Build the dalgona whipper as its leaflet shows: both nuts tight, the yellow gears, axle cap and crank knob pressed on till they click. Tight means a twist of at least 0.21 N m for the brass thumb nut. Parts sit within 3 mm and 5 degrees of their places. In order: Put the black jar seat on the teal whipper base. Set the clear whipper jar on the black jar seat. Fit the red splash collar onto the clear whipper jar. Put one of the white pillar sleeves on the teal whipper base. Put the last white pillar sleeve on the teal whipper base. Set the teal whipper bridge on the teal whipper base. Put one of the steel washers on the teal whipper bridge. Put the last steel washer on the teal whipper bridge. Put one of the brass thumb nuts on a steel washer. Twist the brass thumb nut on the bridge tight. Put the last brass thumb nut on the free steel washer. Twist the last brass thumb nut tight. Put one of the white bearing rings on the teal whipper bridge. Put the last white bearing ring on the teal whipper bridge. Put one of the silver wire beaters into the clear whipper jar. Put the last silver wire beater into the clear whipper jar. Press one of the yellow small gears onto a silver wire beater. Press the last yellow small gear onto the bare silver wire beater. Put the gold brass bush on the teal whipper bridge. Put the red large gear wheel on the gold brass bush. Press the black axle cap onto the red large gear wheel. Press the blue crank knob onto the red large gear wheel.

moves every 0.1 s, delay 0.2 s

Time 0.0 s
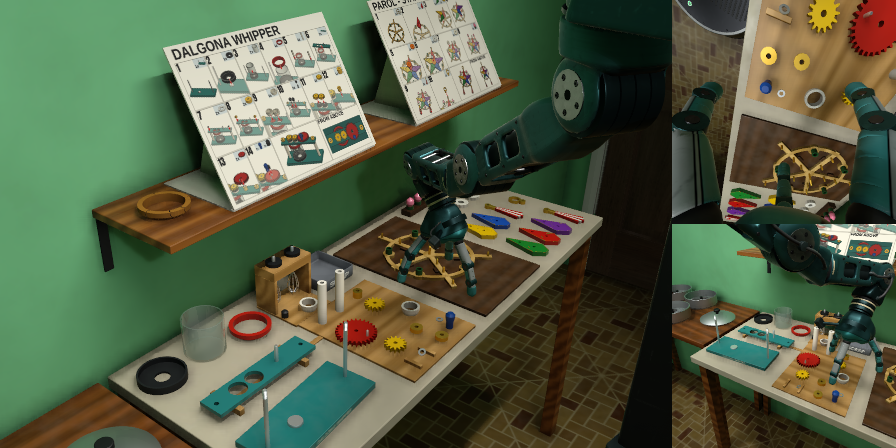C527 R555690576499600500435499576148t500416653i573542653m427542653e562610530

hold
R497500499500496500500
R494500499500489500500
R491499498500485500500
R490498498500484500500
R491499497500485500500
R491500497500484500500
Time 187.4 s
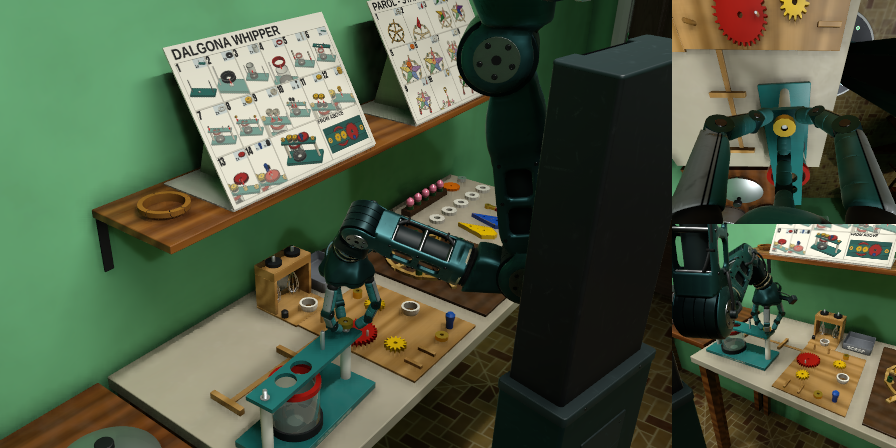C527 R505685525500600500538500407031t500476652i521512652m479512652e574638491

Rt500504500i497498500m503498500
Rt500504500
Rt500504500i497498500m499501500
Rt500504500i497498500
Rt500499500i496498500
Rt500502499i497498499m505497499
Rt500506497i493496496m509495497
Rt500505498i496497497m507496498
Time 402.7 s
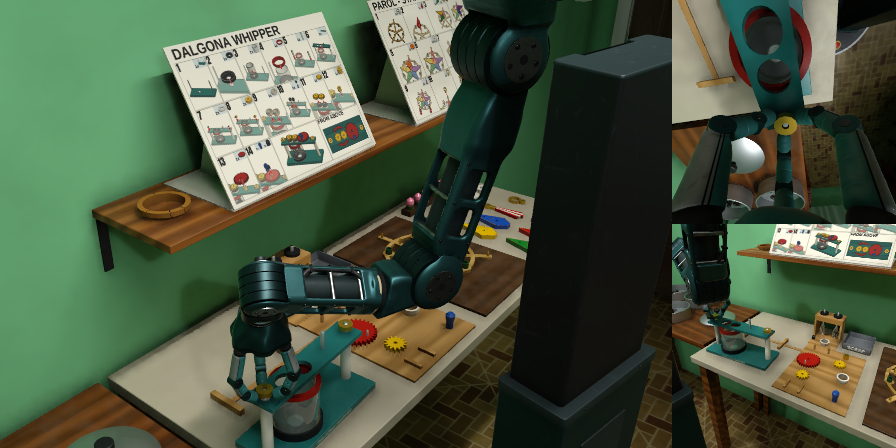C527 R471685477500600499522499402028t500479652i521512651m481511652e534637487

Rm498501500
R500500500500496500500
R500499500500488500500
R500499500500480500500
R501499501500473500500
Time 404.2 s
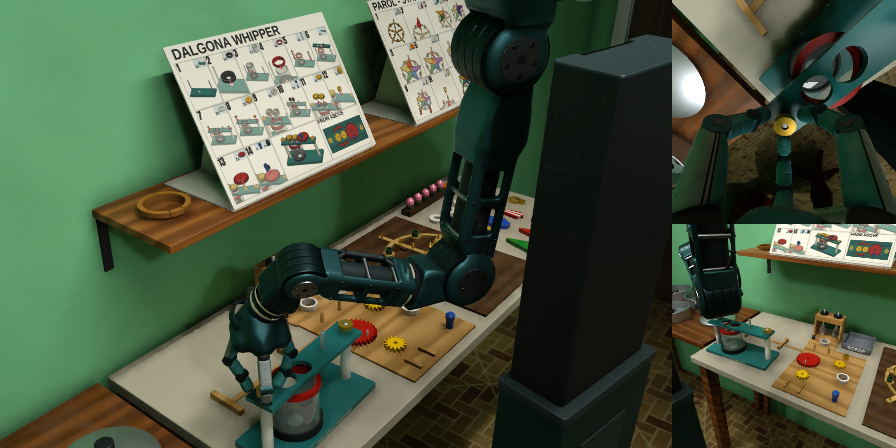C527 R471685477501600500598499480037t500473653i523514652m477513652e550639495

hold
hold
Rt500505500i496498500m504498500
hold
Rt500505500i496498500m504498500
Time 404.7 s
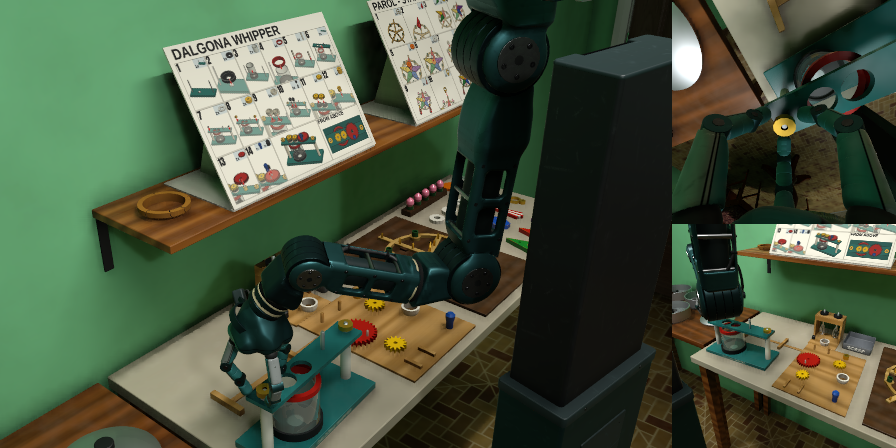C527 R471684477500600500600500496035t500475653i523513652m478513652e551640495

Rt500505500i496498500m504498500
Rt500505500i496498500m504498500
Rt500505500i496498500m499500500
Rt500500499i496497500
Rt500504498i496498498m505497498
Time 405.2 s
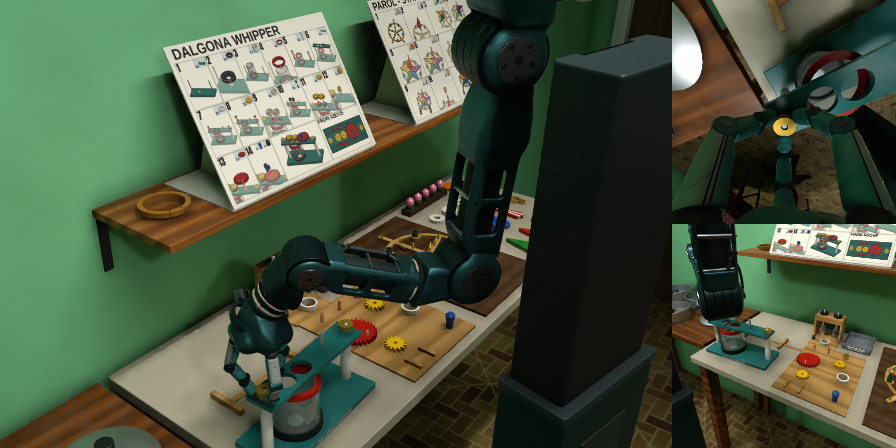C527 R471684477500600500600500495024t500481653i517510653m480512653e551640495

Rt500508496i492495495m512493495
Rt500511496i489494494m515492494
R500500500500504500500m513492494
R501500500500512500500
R501500500500517500500
R501500500500519499500i489494494
R501500499500520499500t500510495i488493494m514491493
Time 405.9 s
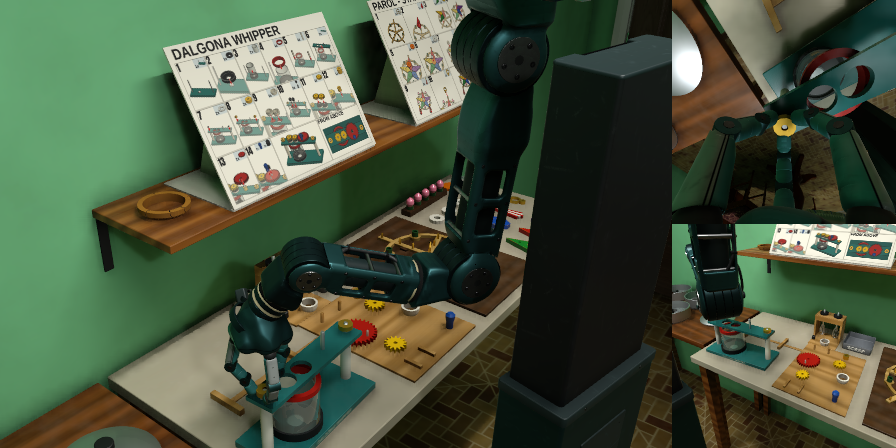C527 R471685477500600500599500484021t500483653i516509652m482510652e550640495

R501500499500520500500t500511494i487493493m515491492
R501500499501519500500t500513494i485492492m517490491
R500500499500519500500i485492492
R500500499500519500500i485492492m517490491
R500500499500519500500i485492492
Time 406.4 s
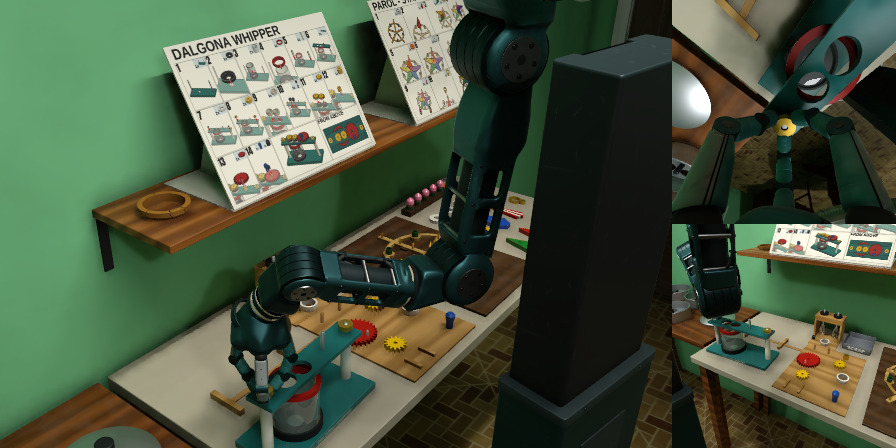C527 R471685477500600500587500450021t500483652i516509652m482510652e546639493

R500500500500519499500
R500500500500519499500
R500500499500519500500
R500500499500520500500
R499500499500520500500
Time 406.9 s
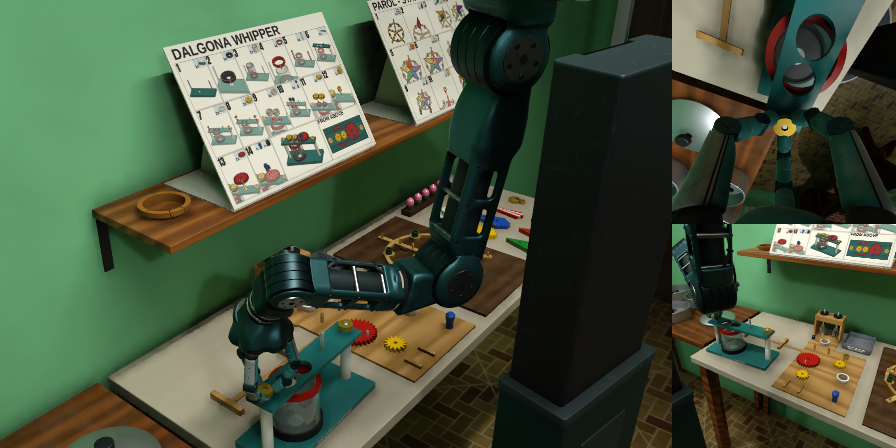C527 R471685478501600500563499423021t500483652i516509652m482510652e542638490

R499500500500519500500
R499500500500519499500
R499500499500519499500
R499500499500515500500
R498500500500507500500i484492492
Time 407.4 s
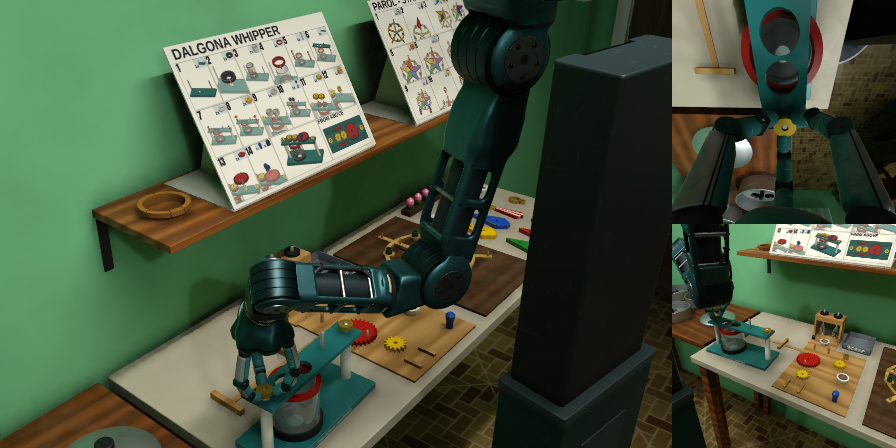C527 R472685478501600499531499405021t500483652i516509652m482510652e536637487

Ri484492492
R498500499500500500500i484492492m517489491
Ri484492491
Ri484493492
Rt500506497i492496496m509495496
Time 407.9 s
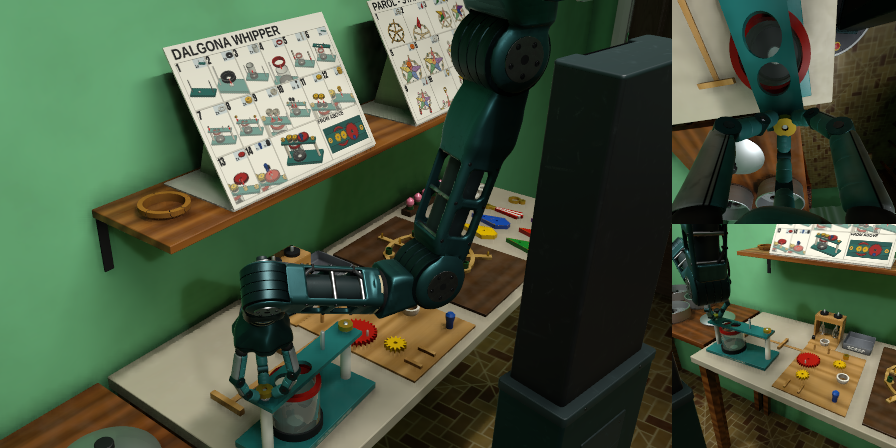C527 R472685477500600500521500402021t500483652i516509652m482510652e535637487

Rt500499500i499500500m501500500
Ri501500500m499500500
Rt500499500i501501500m499501500
R499500500t500499500i501501500m498501500
R499500500t500498500i502501500m498501500
Rt500492500i505503500m495503500
Ri506503500m497502500
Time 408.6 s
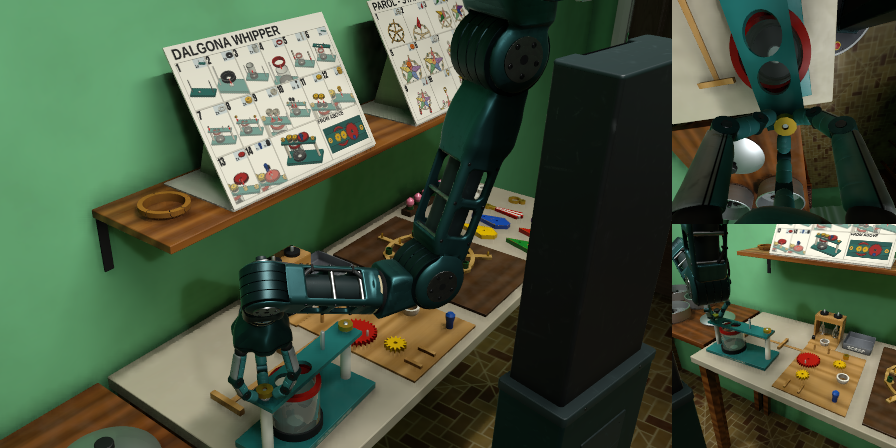C527 R471685477500600500521500402027t500480653i519511653m480512653e535637487

Rt500495500i504502500
Ri501501500
R500501500500496500500
R499501499500488500500
R499501499500480500500
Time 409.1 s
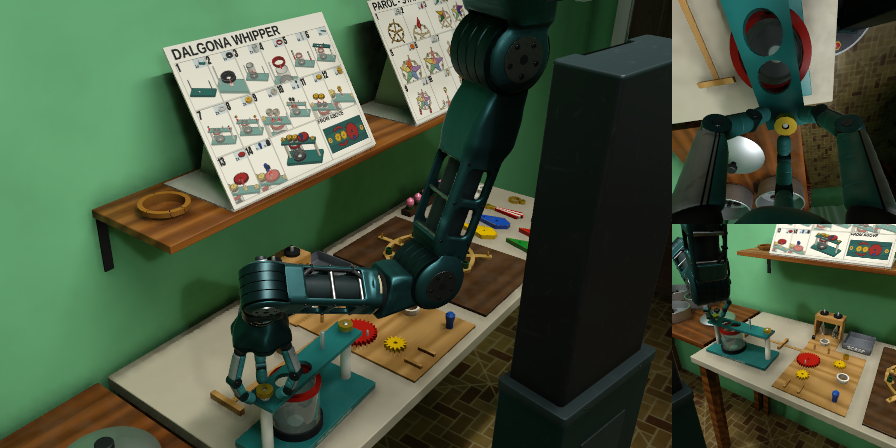C527 R471685477500600500524500403038t500473653i524514653m477513653e535637487

R500501500500473500500
R501500500500470500500
R501500501500469500500
R501500500500469500500
R500500500499470501500
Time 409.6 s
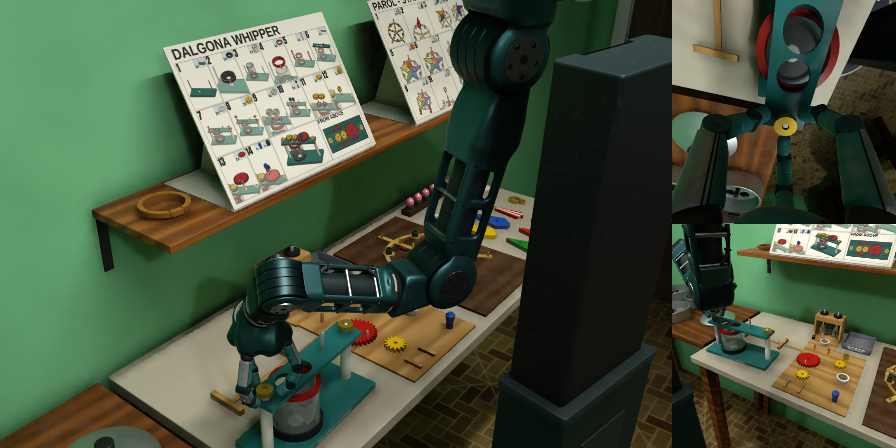C527 R471685477501600500567499426038t500473653i524514653m477513653e542638490

R500500500499470501500
R501500501500469500500
R501500500500469500500
R500500501500469500500
R499500501500476501500
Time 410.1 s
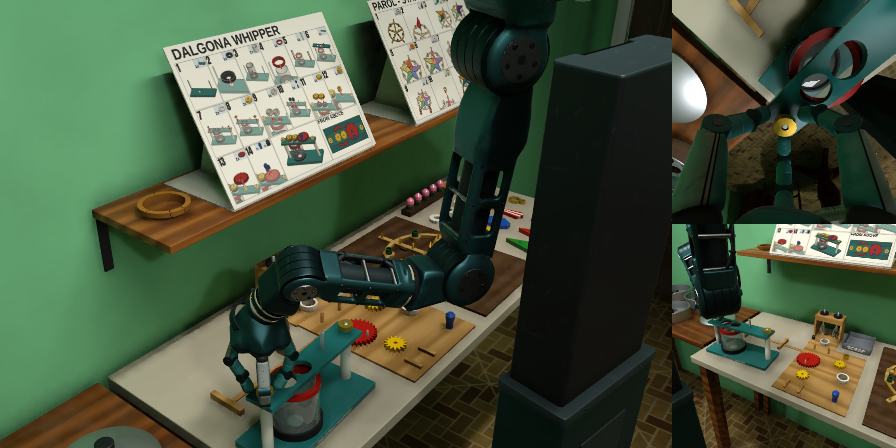C527 R471685477501600500597499474038t500473653i524514653m477513653e549639494

hold
hold
R500500500500500500500
Rt500506500i495497500m505497500
hold
Rt500506500i495497500m505497500
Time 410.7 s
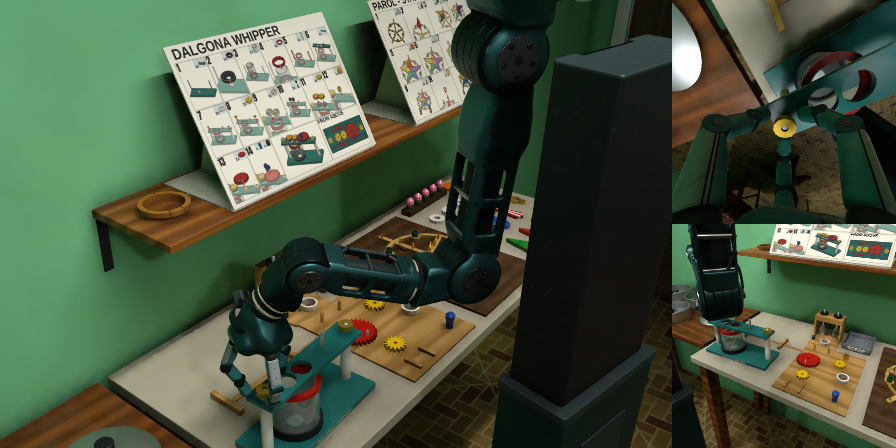C527 R471685477500600501600500496035t500474653i523513653m478513653e551640495

Rt500506500i495497500m501499500
R500500500t500506500i495497500
Rt500506499i499500499
Rt500503498i495497497m506496497
Rt500508496i489494494m513493494
Rt500511494i484491492m517490491
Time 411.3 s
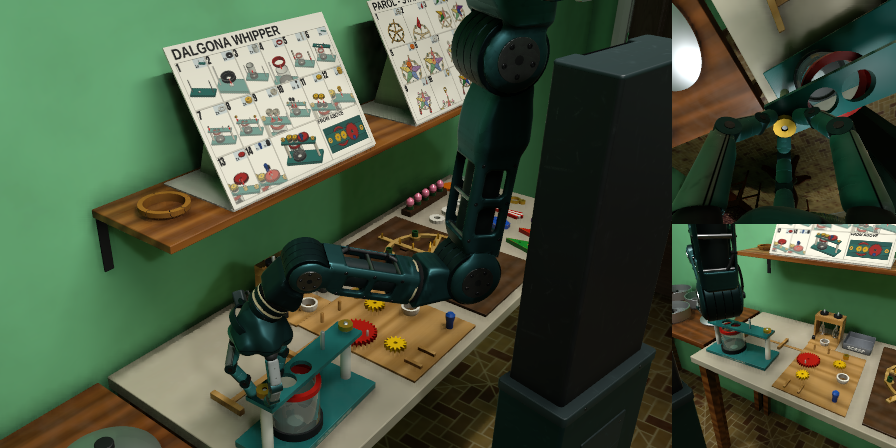C527 R471685477500600501600500496024t500483653i518510653m481511653e551640495

Rt500509496i487493494m513492494
R500499500500504500500
R500499500500512500500
R500500500500518500500
R500499500500519500500
R500499500500519500500
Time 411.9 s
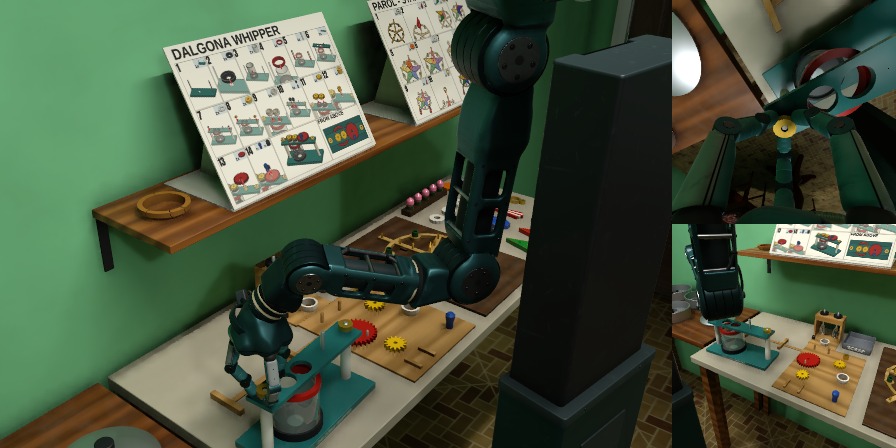C527 R471685477500600501599500484022t500483652i517510652m481511652e550640494

R500500500500520500500
R500500500500519500500
R499500500500519500500i488494494
R500500500500519500500t500510495i486493493m515492493
R500500500500519500500t500511495i484492492m516491492
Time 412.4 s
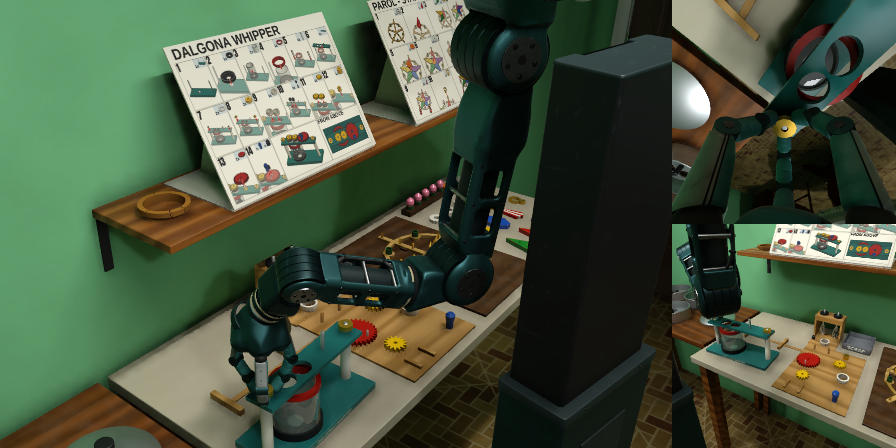C527 R471685477500600500587500450022t500483652i517510652m481511653e546639493

R500500500500519499500t500513494i483491491m518490491
R500500500500519499500t500511495i484492492m516491492
R499500500500519500500t500512494i483491491m518490491
R499500500500519500500t500511495i485492492m516491492
R500499500500520500500t500512494i483491491m518490491
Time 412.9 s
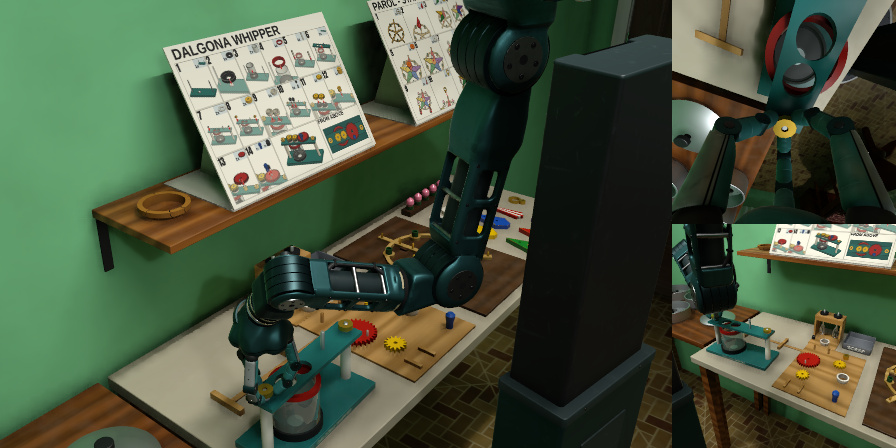C527 R471685478501600499563499423021t500483652i517510652m482511652e542638490

R500499500500520500500i483491491m518490491
R500500500500519499500t500510495i485493493m516492493
R500500500500519499500t500509496i487494494m514493494
R500500500500515500500t500510495i485493492m516492492
Rt500512494i483492491m517491491
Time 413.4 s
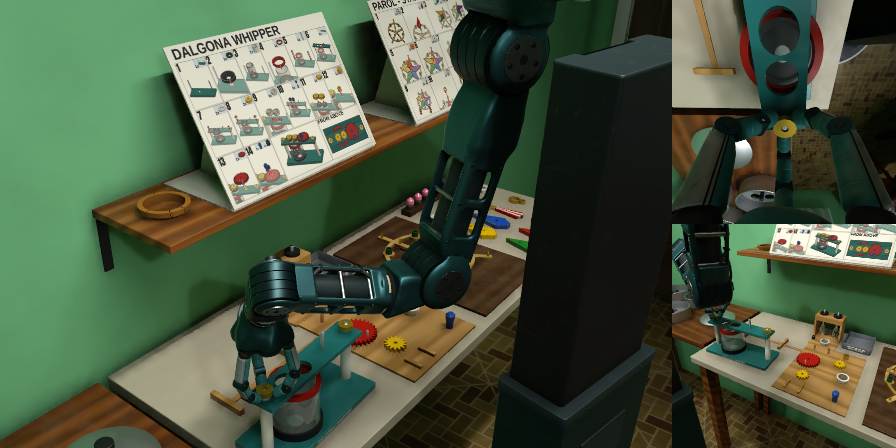C527 R472685477500600499531499405022t500483652i517510652m482511653e536637488

Rt500510495i485493493m516492492
Rt500511495i484492492m516491492
Rt500509496i487494494m514493493
Rt500504498i493497497m507496497
Rt500500499i499500500m501500500
Rt500499500i501500500m499500500
Rt500499500i501501500m499501500
Rt500498500i501501500m498501500
Rt500497500i502501500m498501500
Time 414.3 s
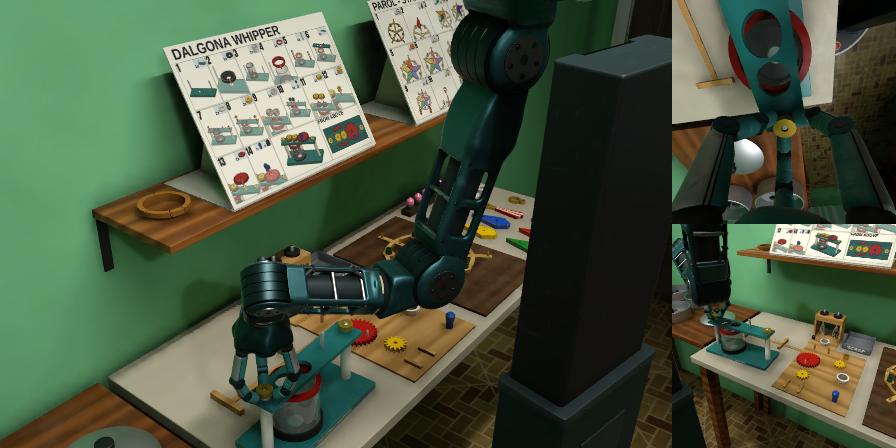C527 R472685477500600499522499402026t500481652i519511653m480512653e535637487

Rt500493500i505503499m495503499
Rm497502499
Ri503502500m499501500
Rt500498500
R500499500500496500500
R498498499500488500500
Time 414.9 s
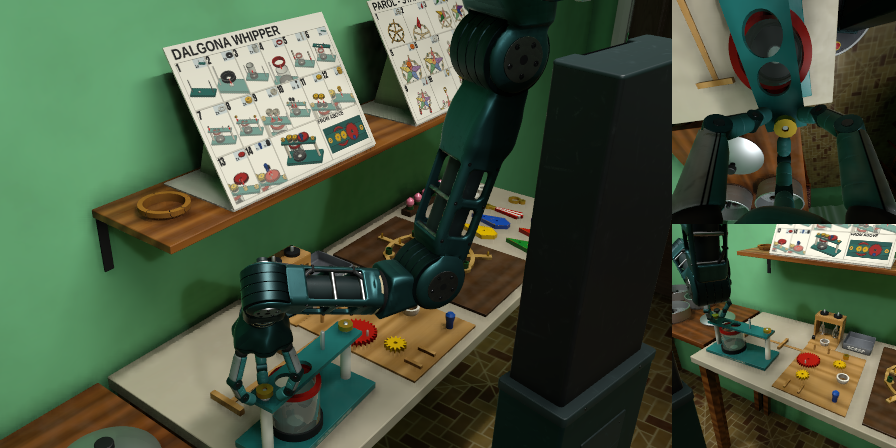C527 R472685477500600499522499402037t500474652i523514652m476514652e535637487

R498499499500480500500
R499499500500474500500
R500499500500470500500
R501500500500469500500
R500500500500470501500
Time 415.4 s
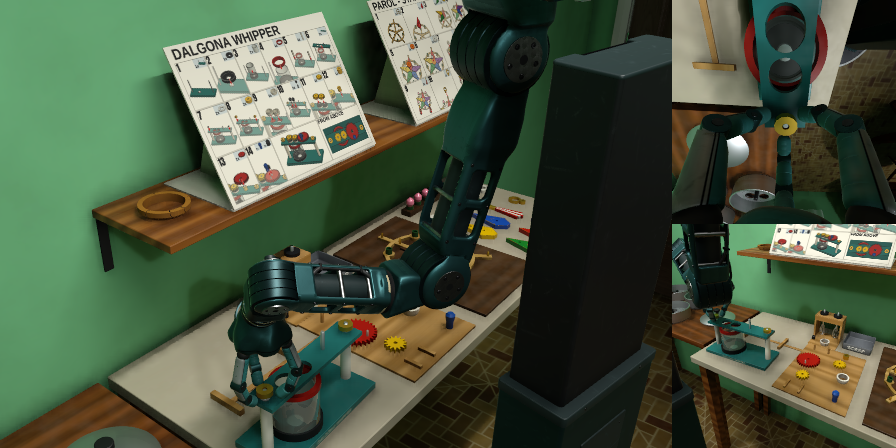C527 R471685477501600500553499415038t500473652i524514652m477514653e540638489

R500500500500470501500
R500500500500469500500
R500500500500469500500
R500500500499469500500
R500500501499470500500
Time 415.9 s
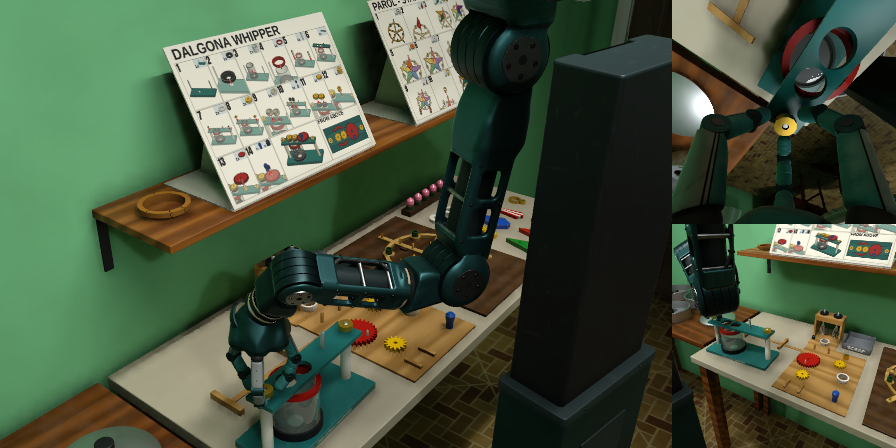C527 R471685477501600501591499458038t500473652i524514652m477514653e548639493

R500500501500477501500
R500500500500489501500
hold
R500500500
R500500500500500500500t500505500i496498500m505497500
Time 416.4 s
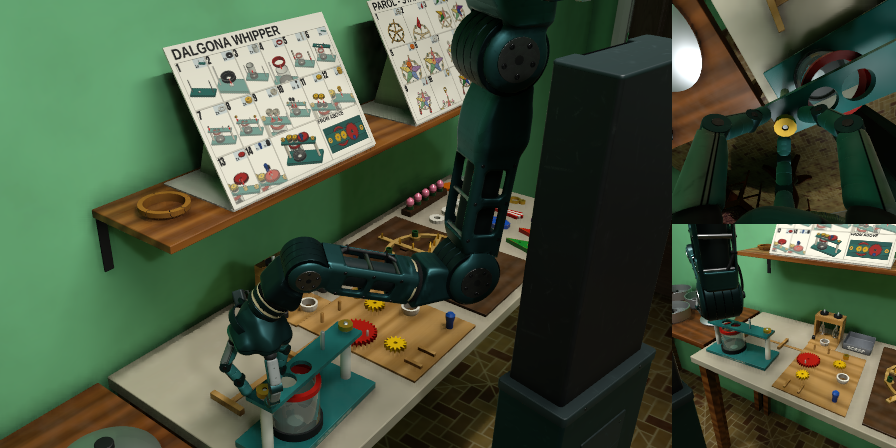C527 R471685477500600500600500496038t500473652i524514652m477514653e550640495

hold
Rt500505500i496497500m505497500
Rt500505500i496497500m505497500
Rt500504500i496497500m501500499
Rt500505500i495497500m500500499
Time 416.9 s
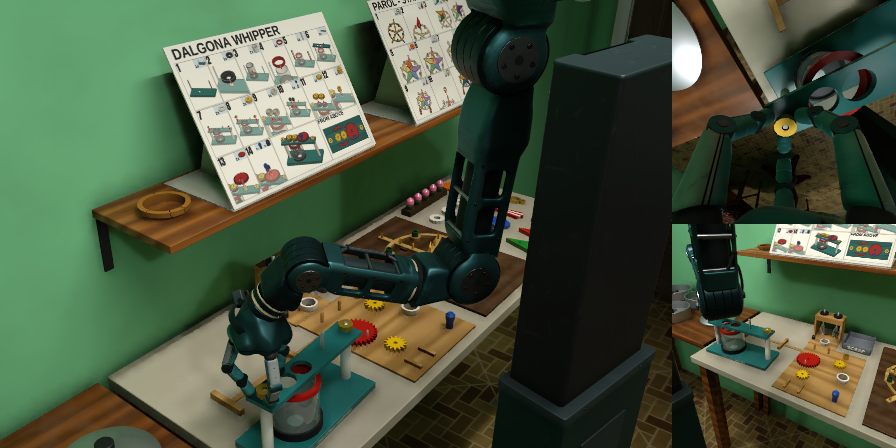C527 R471685477500600500600500496026t500480652i519511653m481511653e551640495

Rt500501500i499499499m503499499
Rt500504498i493496497m509495497
Rt500507496i489494494m514492494
Rt500508496i488493494m514492493
R500500501500504500500
R500500501500512500500i487493494
R500500501500518500500t500508496i487493493m514492493
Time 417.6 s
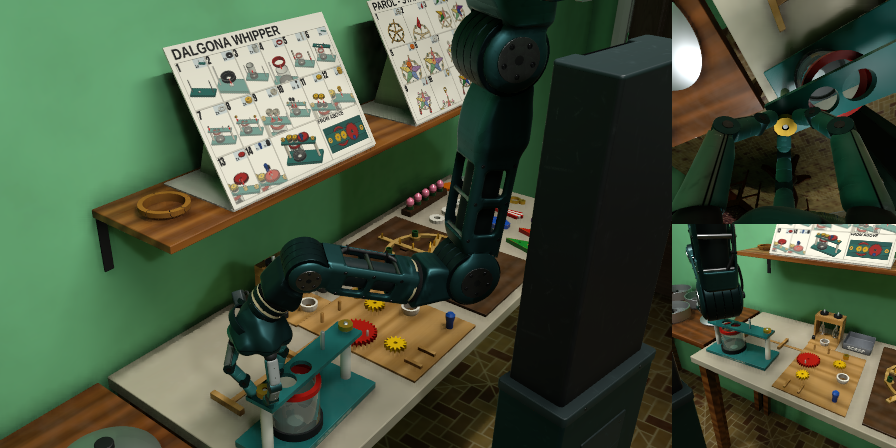C527 R471685477500600500600500495022t500483652i517510652m482510653e550640495

R501500501500519500500t500509496i486492493m515492493
R501499501500519500500
R500499501500519500500
R500500501500519500500t500510495i485492492m516491492
R500500501500519500500i484491491m517491491
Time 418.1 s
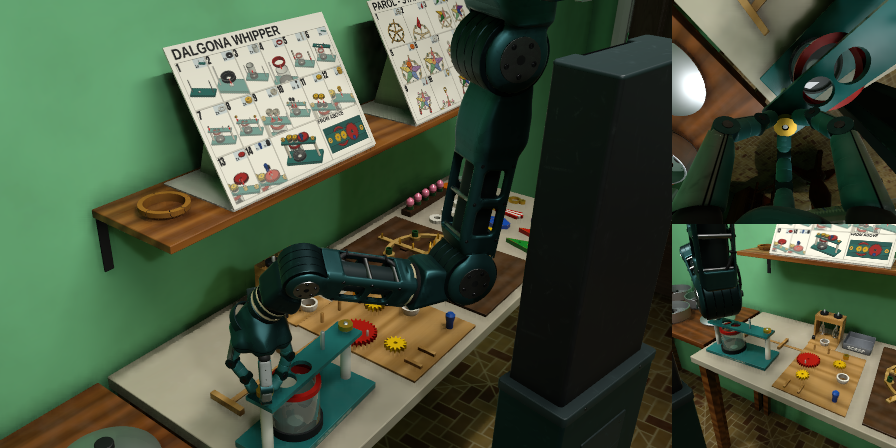C527 R471685477500600500593500463021t500483652i517510652m482510653e548639493

R500500501500519500500t500510495
R500500501501520499500t500511495i483491491m518490491
R500500501501520499500
R500500501500519500500
R501500501500519500500
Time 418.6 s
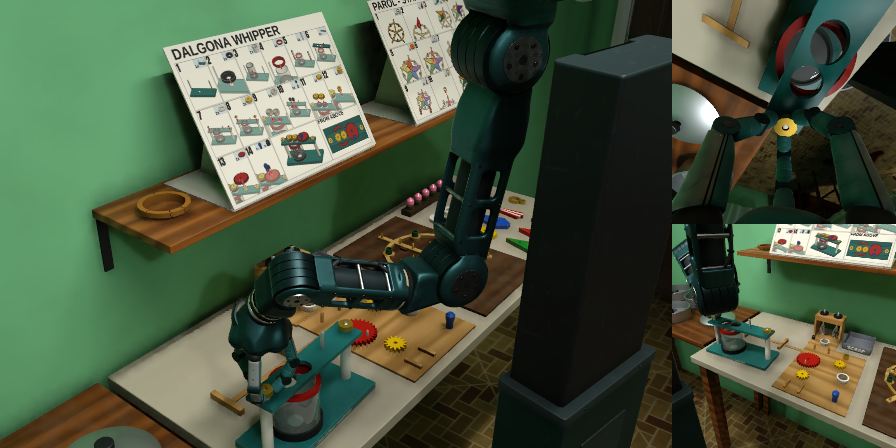C527 R471685477501600500573499432021t500483651i517510652m483510653e543639491

R500500501500519500500
R500500501500519500500
R501500501500519500500
R500500501500519499500
R500501500500519499500
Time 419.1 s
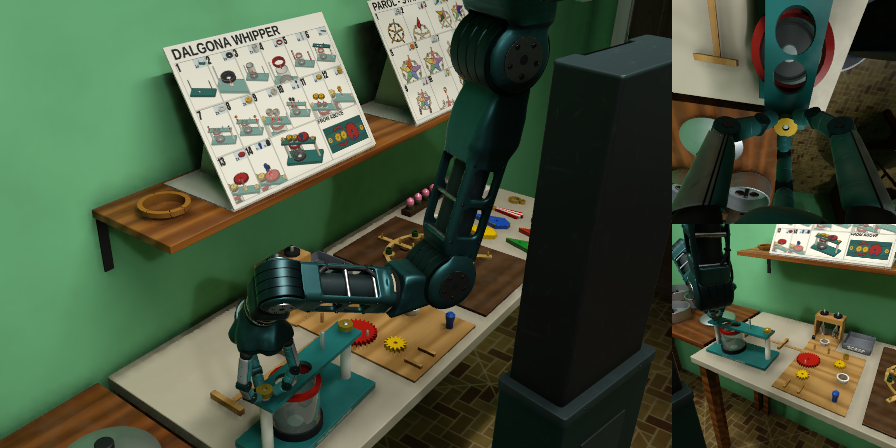C527 R471685478500600499545500410021t500483652i517510652m483510653e538638489

R500500500500515500500
hold
hold
hold
Rt500505498i491495496m509495496
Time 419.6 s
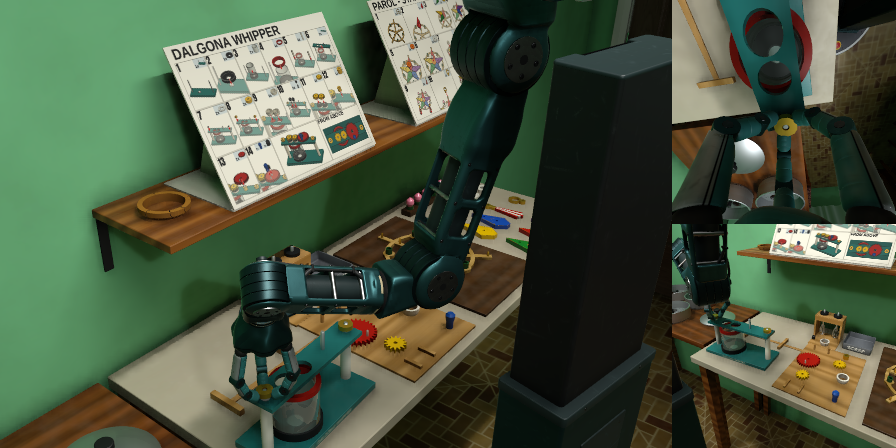C527 R471685477500600499522499402021t500483652i517510652m483510653e535637487

Rt500501500i499500500m501500500
Rt500499500i501500500m499500500
R500501501t500498500i501501500m499501500
Rt500498499i501501499m499501499
Rt500497500i502501500m498501500
Rt500494500i505503499m495503499
Rt500494501i504502500m496502500
Ri502501500
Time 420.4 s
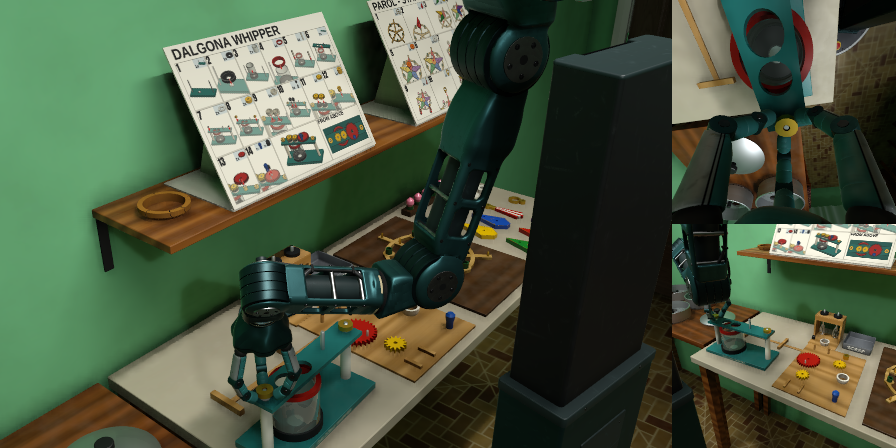C527 R471685478500600499522499402030t500478652i521512652m479512653e535637487

Rt500498500
R500500499500496500500
R500499498500488500500t500499500
R499499498500480500500
R500500499500474500500
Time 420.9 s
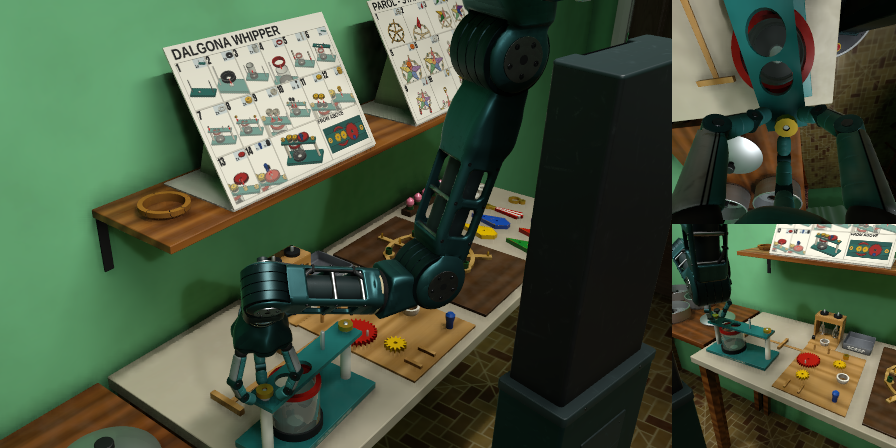C527 R471685477500600499530499405037t500474652i523513652m477513653e536637487

R500500500500470500500
R500500500500469500500
R499500500500469500500
R500500500500470501500
R500500500499470501500
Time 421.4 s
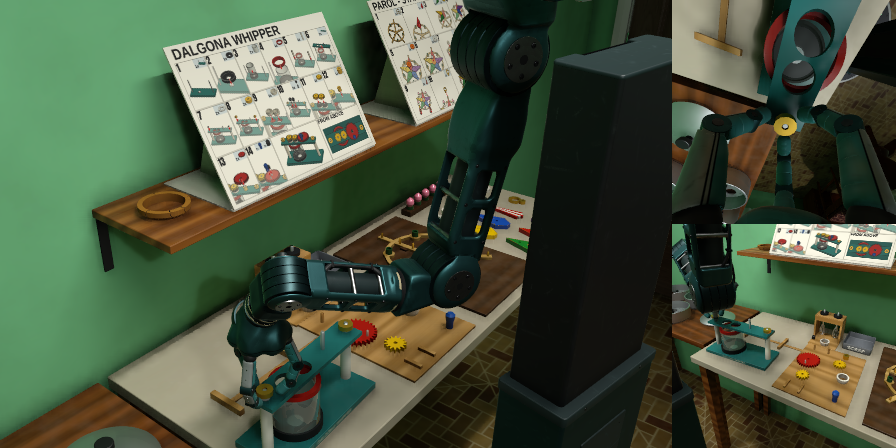C527 R471685477501600500575499434037t500474652i523513652m477513653e543639491

R500500501499469500500
R500500501500469500500
R500500500500469501500
R500499500500476501500
R500499500500489500500
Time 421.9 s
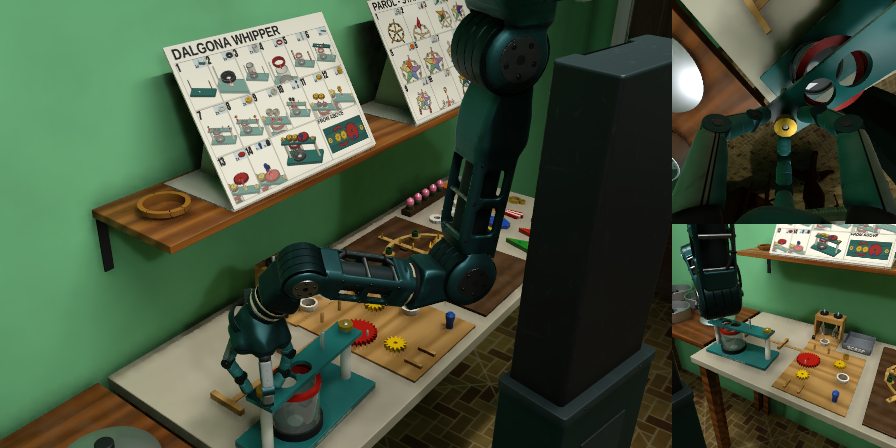C527 R470685477501600500599499486037t500474652i523513652m477513653e550640495

hold
hold
Rt500505500i496498500m505497500
hold
Rt500505500i496498500m505497500
Rt500505500i496498500m505497500
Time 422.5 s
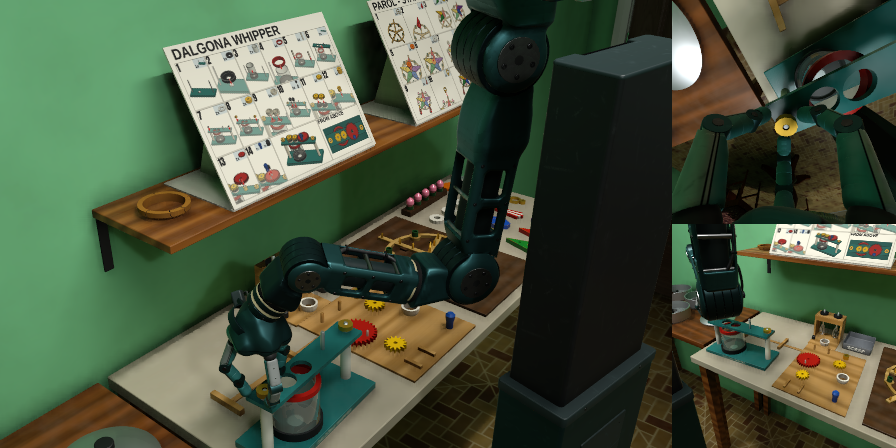C527 R470685477501600500600499496032t500476652i522512652m479512653e550640495

Rt500505500i496498500m502499500
Rt500505500i498499500m500500499
Rt500501499i497498498m505497498
Rt500505497i491495496m511494495
Rt500508496i487493494m515491493
hold
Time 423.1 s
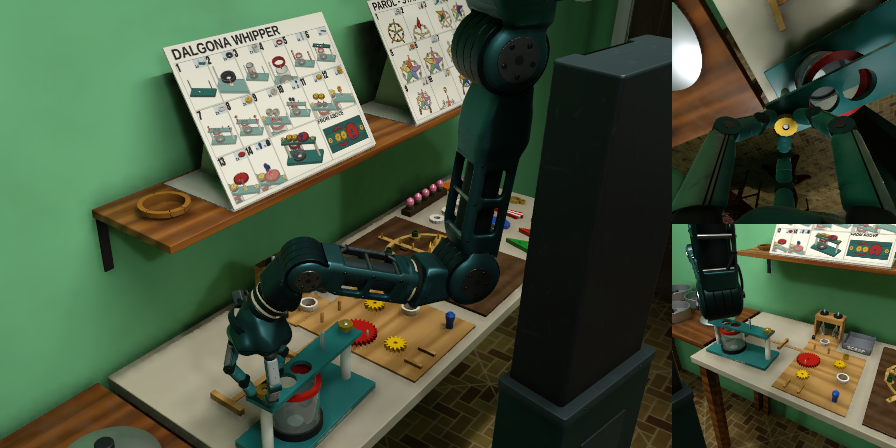C527 R471685477501600500600499496022t500482652i518510652m483510653e550640495

R500500501500504500500
R500500501500512500500t500508496i488493494
R501500501500518500500
R501500501500519500500t500509496m515492493
R500500501500519500500i487493494
R500500501500519500500m515491492
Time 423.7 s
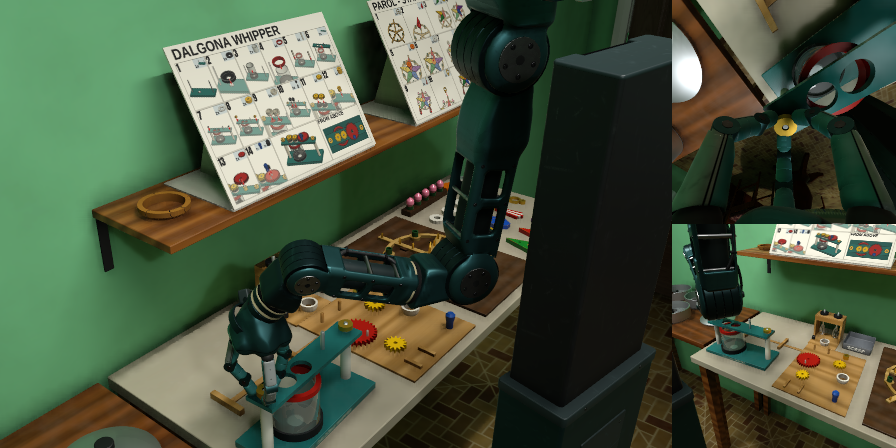C527 R471685477501600500597499477021t500483652i517510652m483510653e549639494

R501500500501519500500i487493493m516491492
R501500500501520500500t500509496i486493493
R500500500500520500500
R500500500500519500500t500510495m517490491
R501500500500519500500i486492492
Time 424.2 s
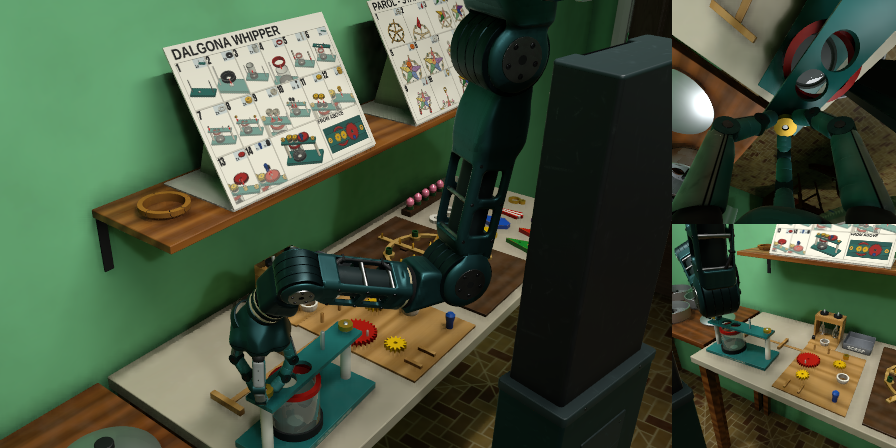C527 R471685477500600500582500443021t500483652i517510652m483510653e545639492

R501500500500519499500t500511495i485492492
R500500500500519499500i485492492
R500500500500519500500i485492492
R500500500500519500500i485492492
R500500500500519500500i484492492m518489490
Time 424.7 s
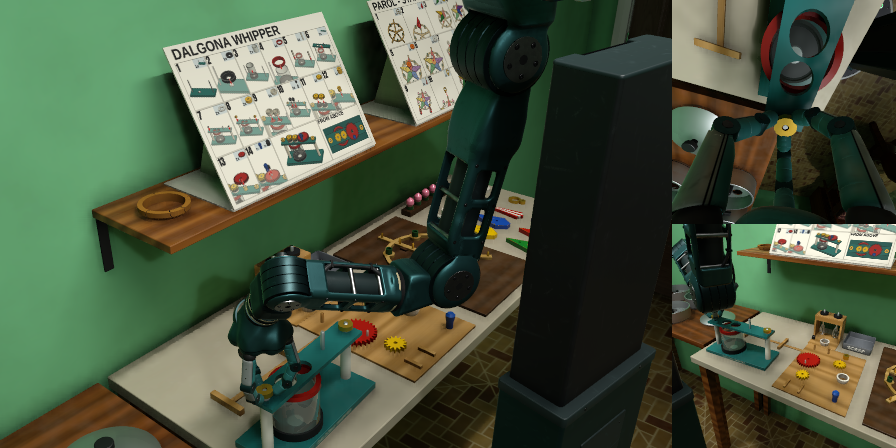C527 R471685477501600499557499418021t500483652i517510652m483510653e540638489

R500500500500519500500
R499500499500519499500
R499500499500515499500i484492492
Ri484492492
Ri484492492
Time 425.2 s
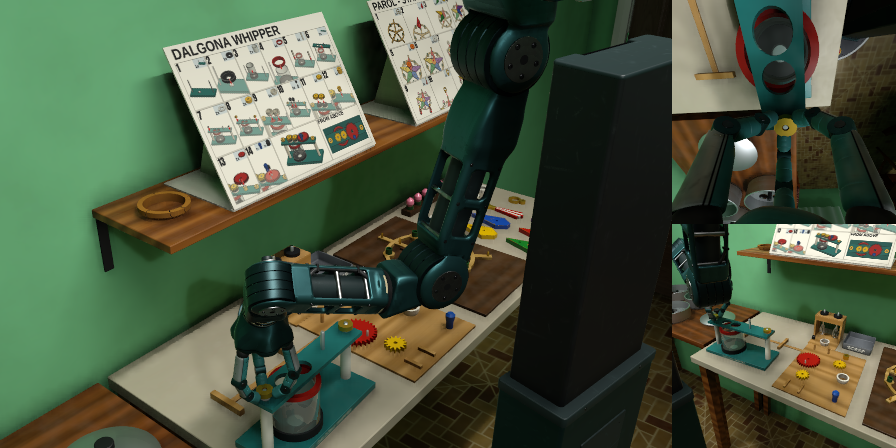C527 R471685477501600499525499403021t500483652i517510652m483510653e535637487

R499500500500500500500i484492492
Ri484492492
Rt500506498i491496497m509495496
Rt500499500i499500500m501500500
Ri501500500m499500500
Rt500498500i501501500m499501500
Ri501501499m498501499
Rt500497500i502501500m498501500
Rt500494500i505503500m495503500
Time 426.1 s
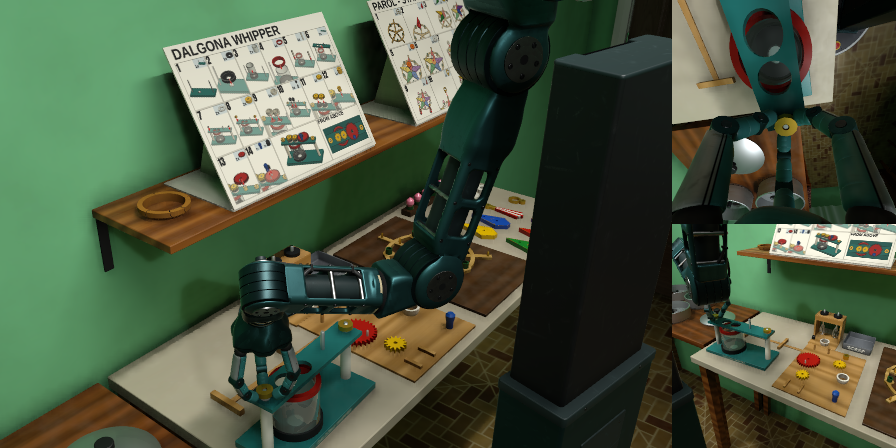C527 R471685477500600499522499402026t500481652i519511653m481511653e535637487

Rt500494500i505503500m496502500
Ri503501500
Rt500498500
R500500499500495500500i499499500
R500500498500488500500
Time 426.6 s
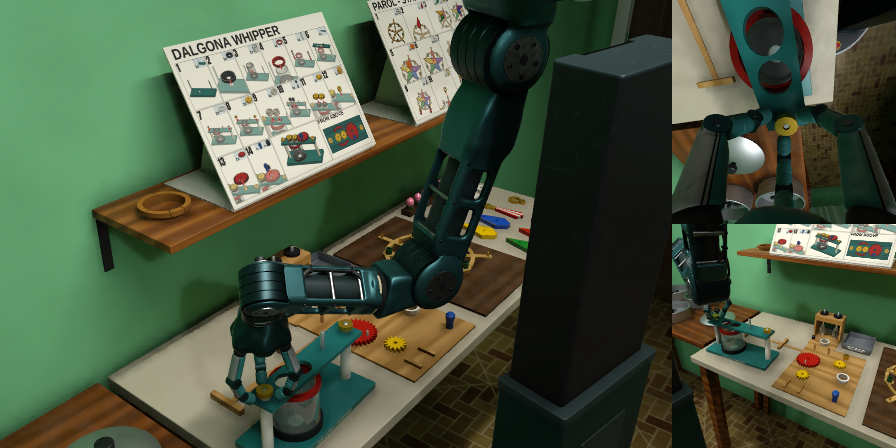C527 R471685477500600499522499402037t500474652i524514653m477513653e534637487

R500500499500480500500
R501501500500474500500
R501500500500470500500
R500500501500469501500
R500499501500470501500
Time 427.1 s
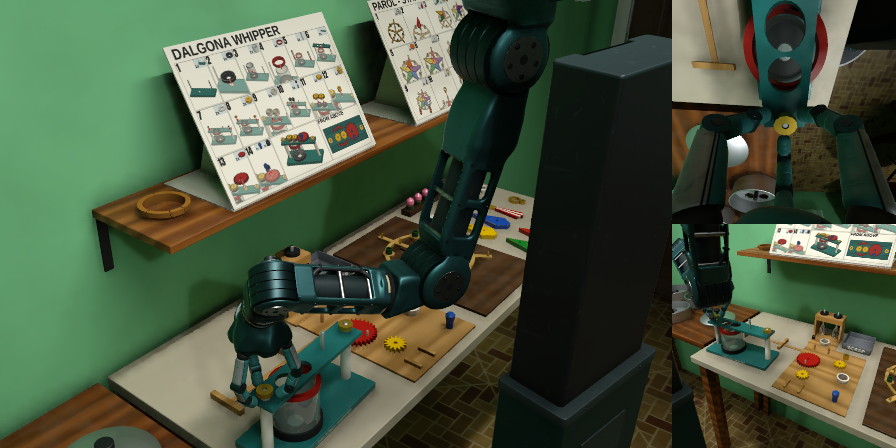C527 R471685477501600500553499415037t500474652i523513652m477513653e540638489

R500499500500470500500
R500499500500469500500
R500500500500469500500
R500500500499470500500
R500500501499470500500
